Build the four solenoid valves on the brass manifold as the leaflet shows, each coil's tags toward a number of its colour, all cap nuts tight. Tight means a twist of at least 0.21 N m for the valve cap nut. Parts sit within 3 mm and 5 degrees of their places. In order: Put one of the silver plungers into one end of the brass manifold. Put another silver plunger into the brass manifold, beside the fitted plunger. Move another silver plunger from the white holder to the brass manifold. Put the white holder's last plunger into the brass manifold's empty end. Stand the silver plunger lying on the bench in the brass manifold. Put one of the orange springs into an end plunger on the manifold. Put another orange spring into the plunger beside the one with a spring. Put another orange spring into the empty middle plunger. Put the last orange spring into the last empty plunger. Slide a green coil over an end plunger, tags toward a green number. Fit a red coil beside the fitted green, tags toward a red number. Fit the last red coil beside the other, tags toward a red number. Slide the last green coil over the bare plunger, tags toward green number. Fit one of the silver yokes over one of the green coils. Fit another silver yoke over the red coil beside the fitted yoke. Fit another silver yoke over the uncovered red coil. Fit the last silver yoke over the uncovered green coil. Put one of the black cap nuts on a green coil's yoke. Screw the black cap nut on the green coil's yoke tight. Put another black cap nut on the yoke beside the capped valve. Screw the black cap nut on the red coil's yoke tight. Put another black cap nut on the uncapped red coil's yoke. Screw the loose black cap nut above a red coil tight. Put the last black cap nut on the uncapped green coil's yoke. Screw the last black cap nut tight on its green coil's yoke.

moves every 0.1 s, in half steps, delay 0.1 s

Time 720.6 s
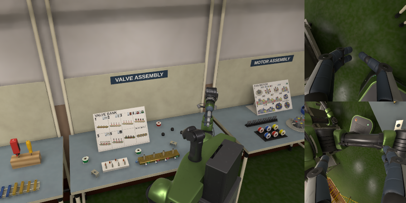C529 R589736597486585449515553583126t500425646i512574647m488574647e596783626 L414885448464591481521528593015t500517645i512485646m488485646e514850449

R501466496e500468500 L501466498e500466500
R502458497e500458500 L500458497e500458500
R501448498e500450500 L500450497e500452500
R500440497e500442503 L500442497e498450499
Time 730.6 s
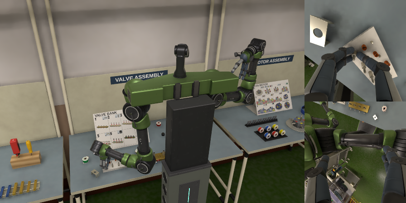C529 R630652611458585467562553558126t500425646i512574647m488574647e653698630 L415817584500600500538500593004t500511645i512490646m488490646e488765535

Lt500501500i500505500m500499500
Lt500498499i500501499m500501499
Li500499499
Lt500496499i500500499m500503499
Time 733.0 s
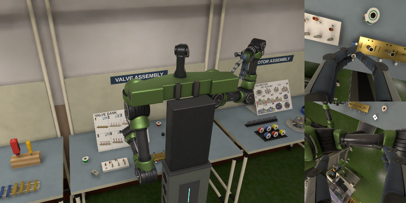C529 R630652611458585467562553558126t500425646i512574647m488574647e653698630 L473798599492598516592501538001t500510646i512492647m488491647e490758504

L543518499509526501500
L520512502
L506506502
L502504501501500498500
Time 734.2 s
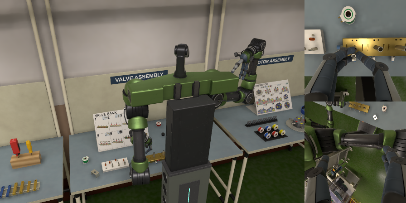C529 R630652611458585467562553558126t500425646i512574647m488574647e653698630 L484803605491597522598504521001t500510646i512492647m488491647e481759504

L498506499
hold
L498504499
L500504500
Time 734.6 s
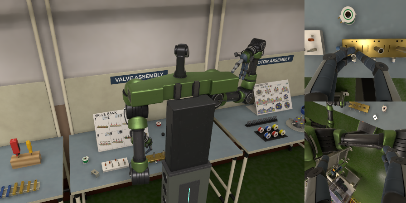C529 R630652611458585467562553558126t500425646i512574647m488574647e653698630 L484803605491597522598504521001t500509646i512492647m488491647e481759504

L501504498
L501504496
hold
L498504499491500499500
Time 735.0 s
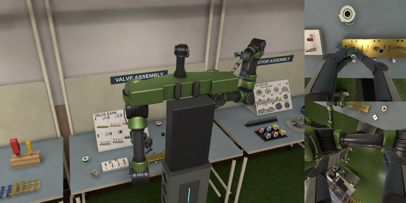C529 R630652611458585467562553558126t500425646i512574647m488574647e653698630 L484804605491597522598504521000t500509645i512492647m488492647e481759503

L498504503482500497500
L497506508473500493500
L497506510470500493500
L497510508472500495500
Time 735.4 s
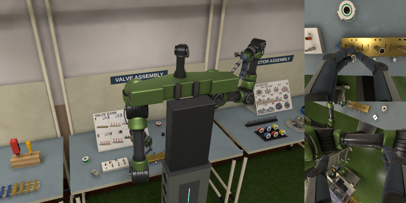C529 R630652611458585467562553558126t500425646i512574647m488574647e653698630 L484805605493599511598504521000t500509645i512492647m488492647e481761509

L497510505478500497500
L499508502
hold
hold
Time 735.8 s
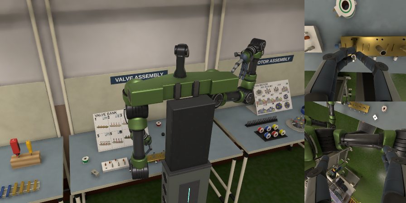C529 R630652611458585467562553558126t500425646i512574647m488574647e653698630 L484806606495600499598505520000t500509645i512492646m488492646e480763518

hold
hold
L498500499
hold
R498498496
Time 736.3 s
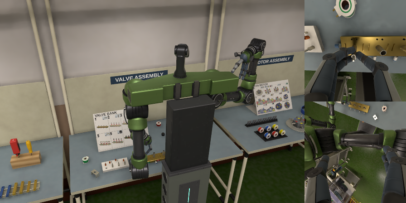C529 R630652611458585467562553558126t500425646i512574647m488574647e653698630 L484806606495600499598505520000t500509645i512492646m488492646e480764519

hold
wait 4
Li500502500
Lt500499500m500501500
Lt500501500i500499500m500499500
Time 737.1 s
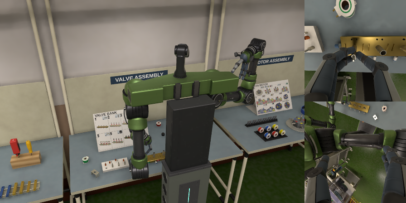C529 R630652611458585467562553558126t500425646i512574647m488574647e653698630 L484806606495600499598505520000t500509646i512492647m488492646e480764519

Lt500503500i500497500m500497500
Lt500503500i500496500m500496500
Lt500503500i500496500m500496500
Li500497500
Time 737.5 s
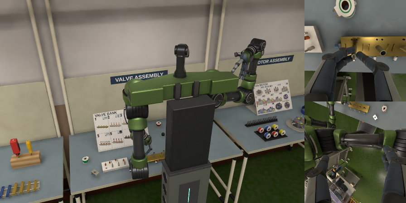C529 R630652611458585467562553558126t500425646i512574647m488574647e653698630 L484806606495600499598505520005t500512646i512490647m488490646e480764519

Lm500497501
Li500500501
Li500501500
Li500501500m500501500
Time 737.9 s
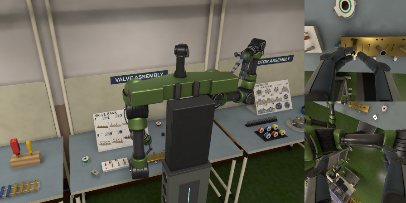C529 R630652611458585467562553558126t500425646i512574647m488574647e653698630 L484806606495600499598505520009t500513646i512487647m488486647e480764519

hold
Li500499500m500501500
L500494497t500503500i500497500m500497500
L498486496
L481478492500492497500
L454474482501480496500
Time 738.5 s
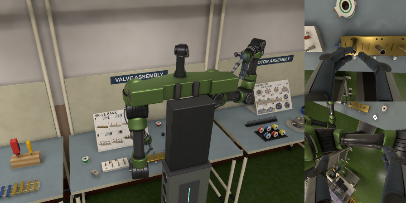C529 R630652611458585467562553558126t500425646i512574647m488574647e653698630 L483804606496600499598505521014t500516646i512485647m488485647e480764519

L417480468502466494500
L385488455502454494500
L367496449503460495500
L361500447501474498500
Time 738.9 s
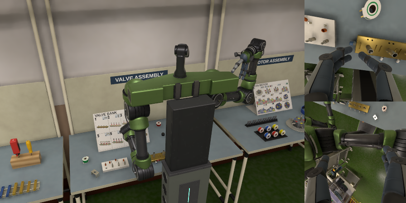C529 R630652611458585467562553558126t500425646i512574647m488574647e653698630 L469802601500600499591500540015t500516646i512485647m488484647e486763517

L382514455
L413532467499496502500
L450536481
L477526491
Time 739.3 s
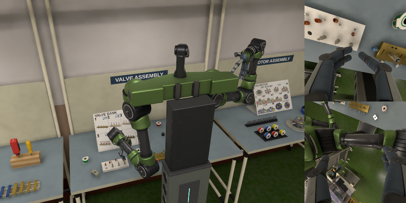C529 R630652611458585467562553558126t500425646i512574647m488574647e653698630 L450805594501600500588499548015t500516646i512485647m488484647e492763523

hold
hold
hold
hold
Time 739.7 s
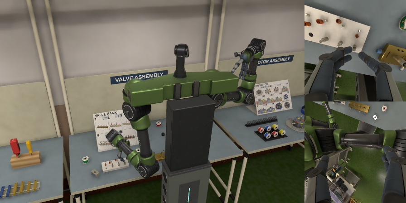C529 R630652611458585467562553558126t500425646i512574647m488574647e653698630 L448807593500600500588500547015t500516646i512485647m488484647e492763524

L498504499
L497518500
L498534503
L499540502
L497540500
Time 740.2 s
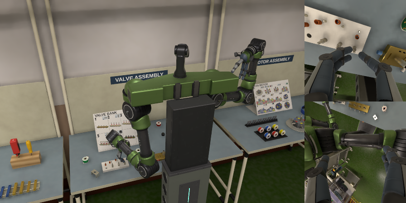C529 R630652611458585467562553558126t500425646i512574647m488574647e653698630 L448810594500600500588500547015t500516646i512485647m488484647e492763524

L498532499
L500524497
hold
hold
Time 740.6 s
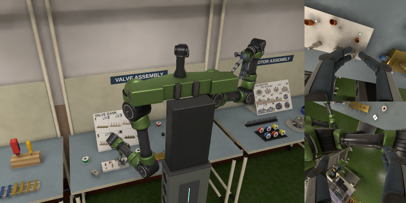C529 R630652611458585467562553558126t500425646i512574647m488574647e653698630 L448816594500600500588500547015t500516646i512485647m488484647e492763524

hold
hold
Lt500494500i500506500m500506500
hold
Lt500494500i500506500m500506500
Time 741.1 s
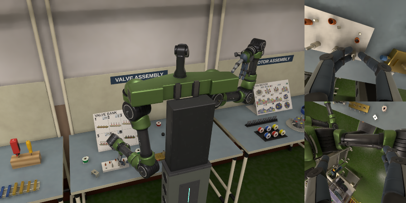C529 R630652611458585467562553558126t500425646i512574647m488574647e653698630 L448817594500600500588500547010t500514646i512487647m488487647e492763524

Lt500494500i500506500m500506500
Lt500494500i500506500m500506500
Lt500498499i500502499m500502499
Lt500498498
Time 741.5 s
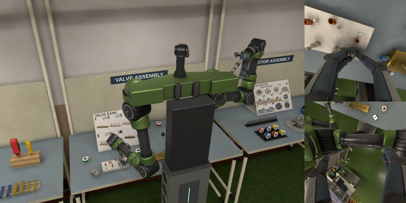C529 R630652611458585467562553558126t500425646i512574647m488574647e653698630 L448817594500600500588500547000t500509647i512492648m488491648e492763524

hold
hold
Lm500502499
hold
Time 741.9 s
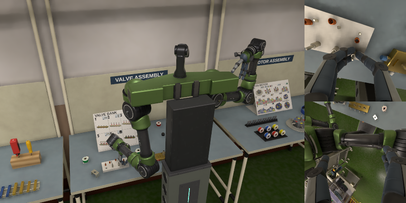C529 R630652611458585467562553558126t500425646i512574647m488574647e653698630 L448817594500600500588500547001t500509645i512491647m488491647e492763524

hold
L500484497
L500464497
L506438499
L519420501
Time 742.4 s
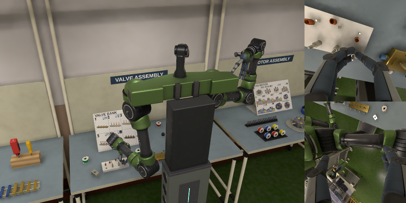C529 R630652611458585467562553558126t500425646i512574647m488574647e653698630 L448814594500600500588500547001t500509645i512492647m488491647e492763524

L555414510
L592420519500502500500
L622446526504512501500
L632472528510526503500
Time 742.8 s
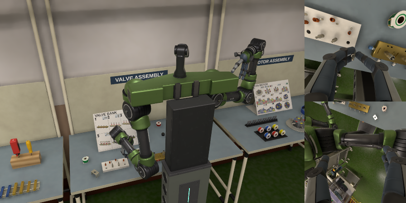C529 R630652611458585467562553558126t500425646i512574647m488574647e653698630 L459799597499600500588501547001t500509645i512491647m488491647e490762518

L633490527518544503500
L629496526522560503500
L623500524526568501500
L614504523527568500500
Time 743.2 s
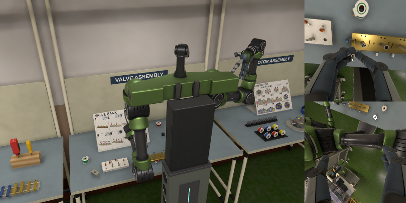C529 R630652611458585467562553558126t500425646i512574647m488574647e653698630 L480796602497600508597501526001t500509645i512491647m488491647e484761511

L595516519523558499500
L571526514518544498500
L541526507511526498500
L519516501
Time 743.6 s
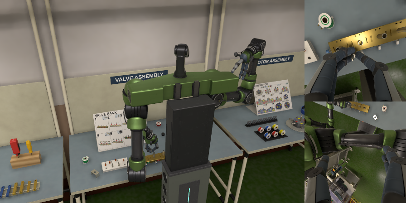C529 R630652611458585467562553558126t500425646i512574647m488574647e653698630 L497798606502598522600501490001t500509645i512491647m488491647e476761511

hold
L500502497
hold
hold
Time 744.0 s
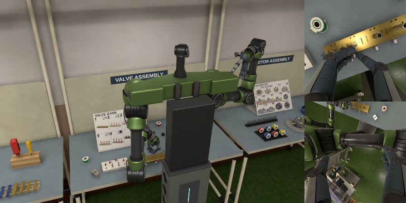C529 R630652611458585467562553558126t500425646i512574647m488574647e653698630 L500801606504597524599500485001t500509645i512491647m488491647e475761510

hold
L505504513503500507500
L510508524503502512500
L509510521
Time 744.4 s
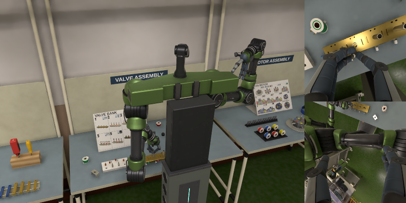C529 R630652611458585467562553558126t500425646i512574647m488574647e653698630 L500801608502597525599502485001t500509645i512491647m488491647e475761511

L505508511
L500506503502500501500
L498506499
hold
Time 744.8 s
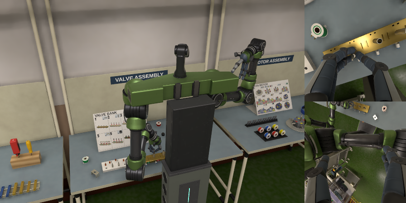C529 R630652611458585467562553558126t500425646i512574647m488574647e653698630 L501803610498597526599506484001t500509645i512491647m488491647e474762514

L498504499
hold
L498502499
L498502496
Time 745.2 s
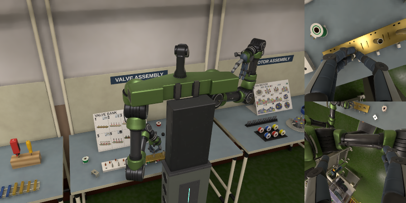C529 R630652611458585467562553558126t500425646i512574647m488574647e653698630 L501803610498597526599506484001t500509645i512491647m488491647e474762514

L497504493
L498502496492500501500
L499502502480500503500
L501504508472500505500
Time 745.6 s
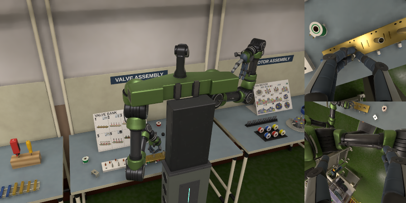C529 R630652611458585467562553558126t500425646i512574647m488574647e653698630 L501804610498597523599506484001t500509645i512492647m488491647e474762514

L502506511469500505500
L500508510472500505500
L499510504478500504500
L499506502
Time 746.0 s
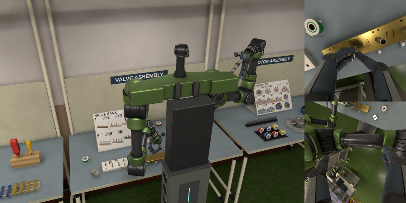C529 R630652611458585467562553558126t500425646i512574647m488574647e653698630 L502806611495600504598506483001t500509645i512492647m488491647e475765528

hold
L500500497
hold
hold
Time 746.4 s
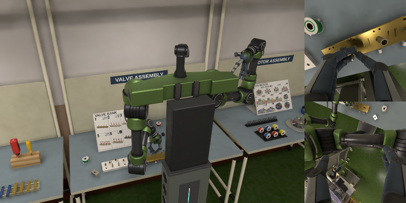C529 R630652611458585467562553558126t500425646i512574647m488574647e653698630 L502806612494600502598506483001t500509645i512491647m488491647e476765529

hold
Lt500500499i500500499m500501500
Lt500502500i500498500m500499500
Lt500504500i500497500m500497500
Li500497500
Li500497500m500497500
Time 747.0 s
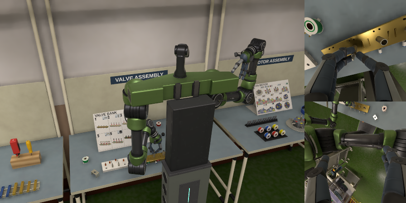C529 R630652611458585467562553558126t500425646i512574647m488574647e653698630 L502806612494600502598506483004t500511645i512490647m488490647e476765529

Li500499500
hold
hold
L498490499t500504500i500497500m500497500
L495478497500498500500
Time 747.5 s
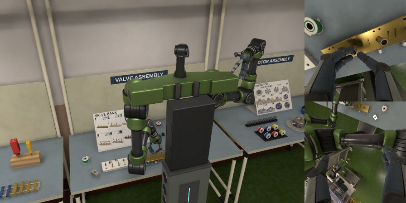C529 R630652611458585467562553558126t500425646i512574647m488574647e653698630 L502806612494600502598506483008t500513645i512488647m488488647e476765529

L474458491500488500500i500497500
L447446482500478497500
L406456467500462497500
L372478455500450497500
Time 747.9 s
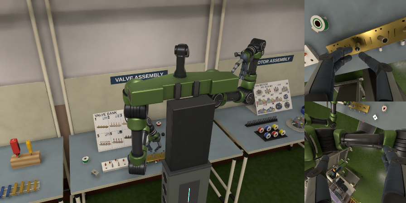C529 R630652611458585467562553558126t500425646i512574647m488574647e653698630 L498800611495600502599505489015t500517645i512485647m488485647e476765528

L352494449500438497500
L348498448500432497500
L348500448498428499500
L348502448500428500500
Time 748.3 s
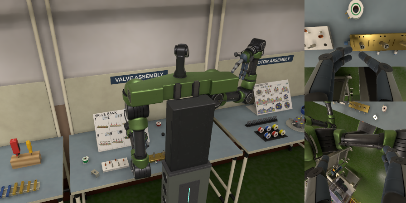C529 R630652610458585467562553558126t500425646i512574647m488574647e653698630 L474797603498600500597502523015t500517645i512485647m488485647e484763519

L346504447500428500500
L345506446500430500500
L346512447500434500500
L357520449500442500500
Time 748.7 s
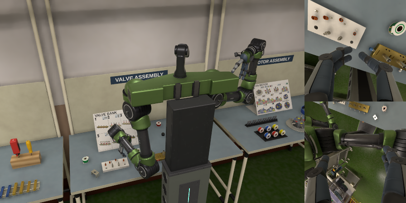C529 R630652611458585467562553558126t500425646i512574647m488574647e653698630 L447798594500600500578500563015t500517645i512485647m488485647e493763524

L395540462500454500500
L434554475499468502500
L471548489499482502500
L488528496
